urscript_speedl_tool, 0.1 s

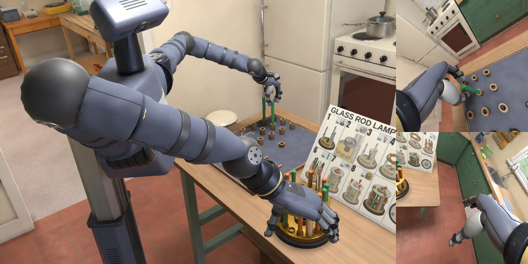R 142 552 541, 0 100 0, 100 0 -3, 96, tips 15 -12 123, 21 106 124, 4 106 125, -13 107 122, -28 104 102. L 263 740 1524, 0 100 0, -74 0 -67, 32, tips 15 -24 124, 23 -70 125, 7 -71 125, -10 -40 66, -22 -40 59. Base. Camera 892, -5 49 87, 99 11 0

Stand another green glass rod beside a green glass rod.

speedl(in_tool([0.000, 0.000, 0.000, 0.00, 0.00, 0.00]), a=5) # right
rq_move(0) # right
set_thumb([0.000, 0.000, 0.000]) # right
set_index([0.000, 0.000, 0.000]) # right
set_middle([0.000, 0.000, 0.000]) # right
set_ring([0.000, 0.000, 0.000]) # right
set_little([0.000, 0.000, 0.000]) # right
speedl(in_tool([0.000, 0.000, 0.000, 0.00, 0.00, 0.00]), a=5) # left
rq_move(194) # left
set_thumb([0.000, 0.000, 0.000]) # left
set_index([0.000, 0.000, 0.000]) # left
set_middle([0.000, 0.000, 0.000]) # left
set_ring([0.000, 0.000, 0.000]) # left
set_little([0.000, 0.000, 0.000]) # left
set_base([0.000, 0.000, 0.00])
